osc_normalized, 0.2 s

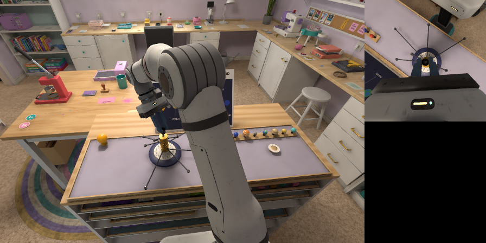R 505 162 173, -38 -32 -87, -64 76 0, 18. Base. Camera 6 141 658, 73 -8 -67, -11 -99 0

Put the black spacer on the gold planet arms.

[0.006, -0.001, -0.016, 0.000, 0.000, 0.000, 1.00, 0.000, 0.000, 0.000]
